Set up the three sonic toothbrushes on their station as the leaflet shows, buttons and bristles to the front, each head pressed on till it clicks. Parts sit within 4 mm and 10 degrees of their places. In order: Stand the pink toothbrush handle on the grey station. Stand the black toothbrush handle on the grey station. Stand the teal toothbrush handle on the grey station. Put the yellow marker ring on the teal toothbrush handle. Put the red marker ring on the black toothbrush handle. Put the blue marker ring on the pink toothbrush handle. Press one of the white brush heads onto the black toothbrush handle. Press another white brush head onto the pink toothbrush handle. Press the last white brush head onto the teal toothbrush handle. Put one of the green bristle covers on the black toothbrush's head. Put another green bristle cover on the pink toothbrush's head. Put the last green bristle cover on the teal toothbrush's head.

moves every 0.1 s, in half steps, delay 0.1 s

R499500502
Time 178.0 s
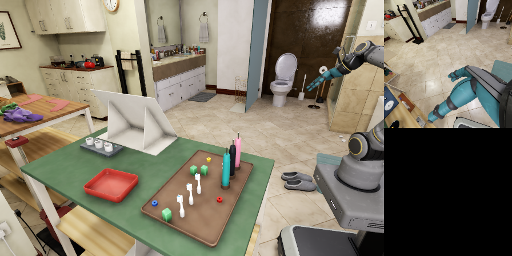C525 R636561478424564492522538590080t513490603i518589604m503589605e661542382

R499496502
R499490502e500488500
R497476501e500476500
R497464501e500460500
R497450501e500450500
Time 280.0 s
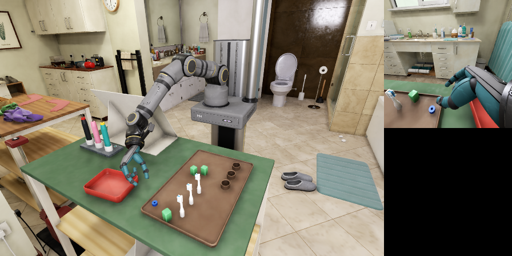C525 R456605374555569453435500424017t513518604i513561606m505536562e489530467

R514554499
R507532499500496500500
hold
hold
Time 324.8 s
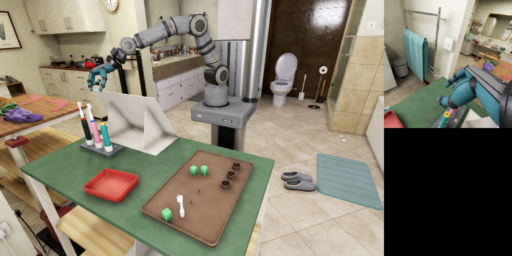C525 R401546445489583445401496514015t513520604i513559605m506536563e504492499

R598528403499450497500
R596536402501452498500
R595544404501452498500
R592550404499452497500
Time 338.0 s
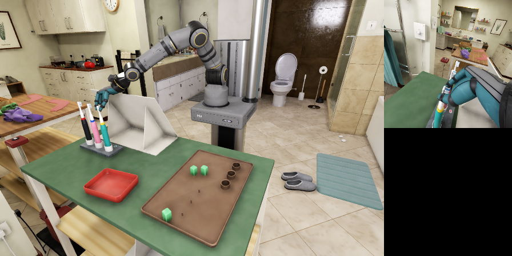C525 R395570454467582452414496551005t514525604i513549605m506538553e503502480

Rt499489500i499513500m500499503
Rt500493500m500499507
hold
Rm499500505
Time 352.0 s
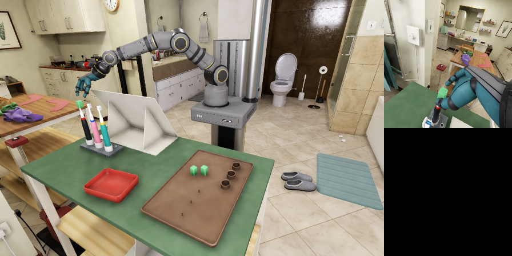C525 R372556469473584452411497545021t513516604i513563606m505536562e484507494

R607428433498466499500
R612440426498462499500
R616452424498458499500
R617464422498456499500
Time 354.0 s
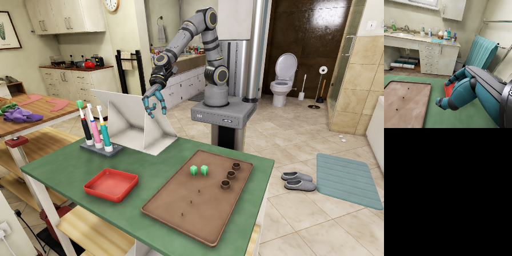C525 R468566416536582456423499436021t513516604i513563606m505536562e514487505

R579620479500474500500
R572624484500480500500
R567628489
R557630495502494501500
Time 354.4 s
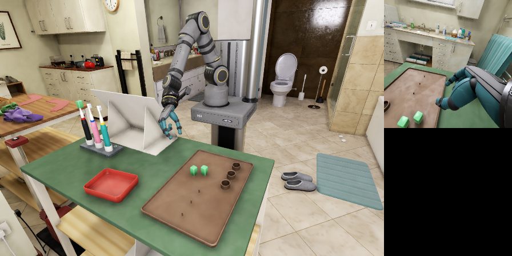C525 R482586412542582462433499425021t513516604i513563606m505536562e505491499

R548628499
R533612502
R521588502
R511558501
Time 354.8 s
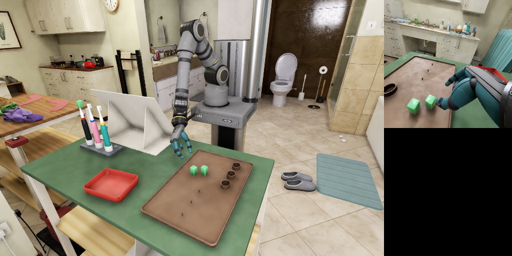C525 R490606412543583463435500424021t513516604i513563606m505536562e499499487

R506532501
R502514501
R500504500
hold
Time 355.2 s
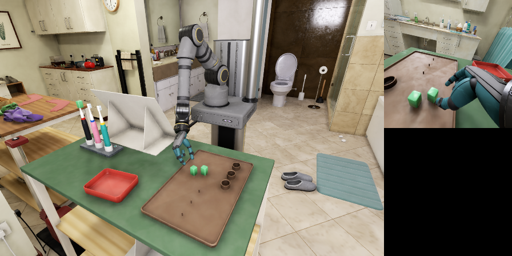C525 R491612412542583463434500425021t513516604i513563606m505536562e498504481

hold
R505506496
R510516490
R521530482e498524474
R527542476500502500500e499532463
R526538478
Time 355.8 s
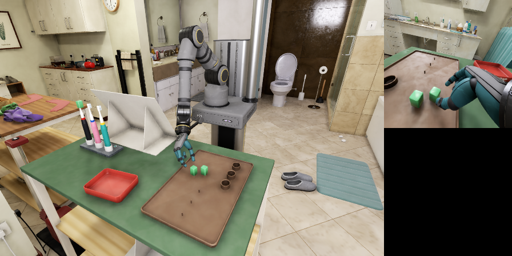C525 R493614410542583463434500424021t513516604i513563606m505536562e498505479

R518528483
R509514491
hold
hold
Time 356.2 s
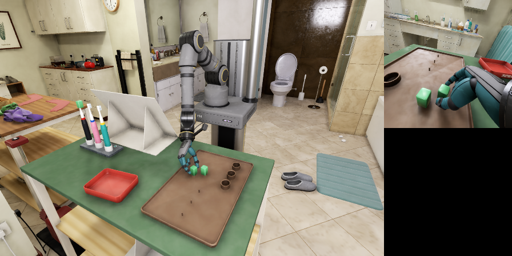C525 R496619407542583463434500425021t513516604i513563606m505536562e498509475

hold
Rt500502500i500496499
Rt500505500i500494499
Ri500495500
Rt500504500i500496500
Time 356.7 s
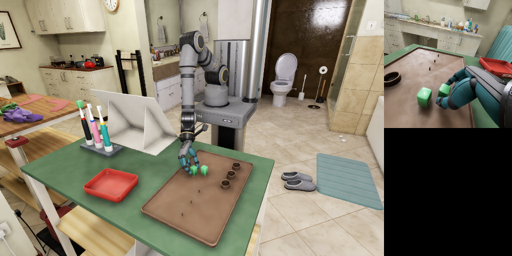C525 R496619407542583463434500425016t513519604i513559605m505536562e498510474

Rt500504500i500496500
Ri500495500
Rt500504500
Rt500504500i500498500
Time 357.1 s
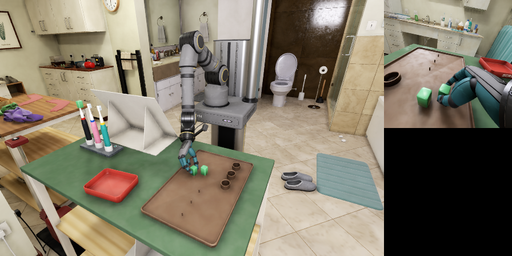C525 R496619407542583463434500425011t513522604i513556605m505536562e498510474

Rt500503499i500497499
Rt500506498i501493498m500500498
Rt500510497i501489497m500500497
Ri501490497
Rt501510498i501490497m500500497
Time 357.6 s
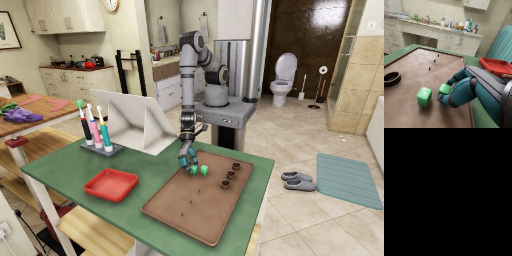C525 R496619407542583463434500425009t513524604i513554605m505536561e498510474

Rm500500497
R498498499
R497490501m500500497
R497476501
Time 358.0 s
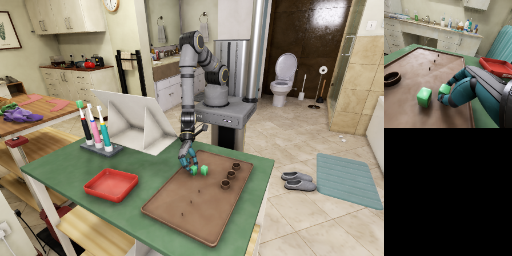C525 R496619407542583463434500425008t513524604i513553605m505537557e498510474

R489446503
R479416505m500500498
R467390507
R454376509e505436596
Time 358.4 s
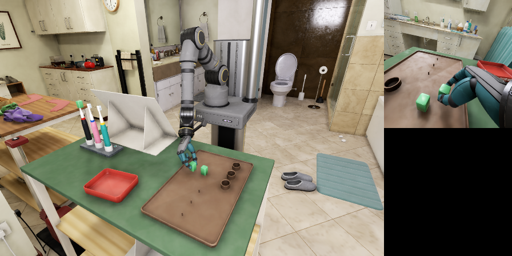C525 R495613407542583463434500425008t513524604i513553605m506537555e500505479

R441374513499500497500m500501499e499446604
R430374517
R420378518
R413382519498504499500
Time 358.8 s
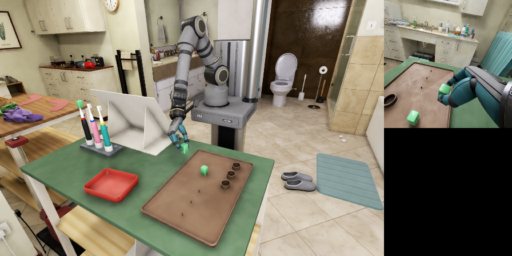C525 R487592409543582462434500425009t513524604i513553605m506537553e501495494

R408388523500510500500
R404394526499516497500
R401400528501526498500
R398406529499536497500
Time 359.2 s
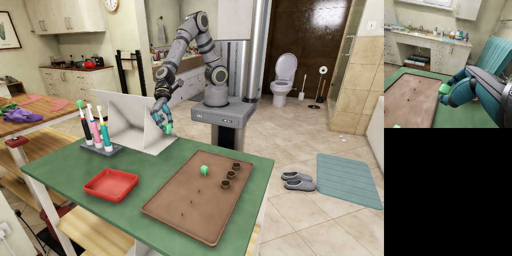C525 R472573412541582460431499428009t513524604i513553605m506537553e506490503

R395412530499544497500
R392418532498548499500
R388424535500550500500
R385432536500550500500
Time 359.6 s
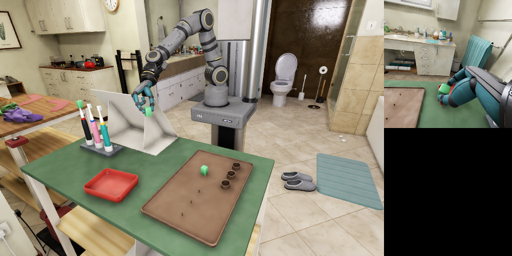C525 R455558417532581451417500445009t513524604i513553605m506537553e511488506

R383438539500550500500
R380446542500552500500
R377454547500552500500
R375462551502552501500
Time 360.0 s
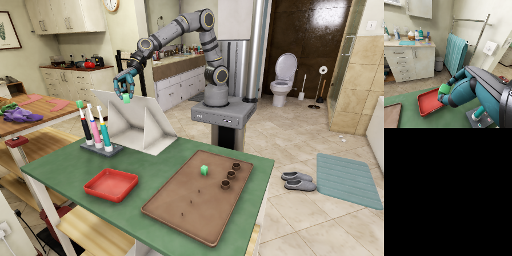C525 R435548423518581445405500470009t513524604i513553605m506537553e511488505

R375474555502552501500
R375482560502552501500
R376494565502552501500
R381504570502550501500
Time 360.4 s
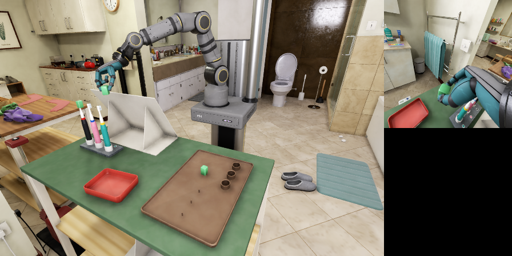C525 R415543432501582443400501499009t513524604i513553605m506538553e506490501

R387518575502550501500
R391530580502550501500
R401544587502546501500
R413556590502538501500
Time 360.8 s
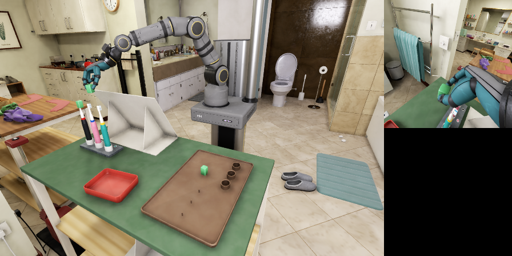C525 R395544444485582445404500527009t513524604i513553605m506538553e499495495

R434562585502528501500
R454562573502518501500
R472552553
R485542535500504500500
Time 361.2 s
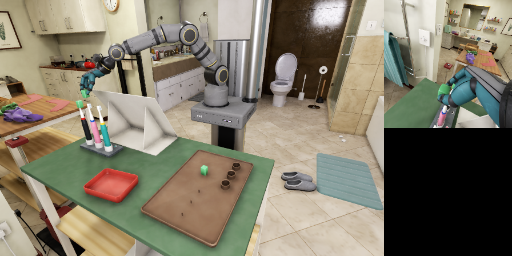C525 R382553458475583450410500544009t513524604i513553605m506538553e493501493

R492526519500502500500
R497518510500502500500
hold
hold
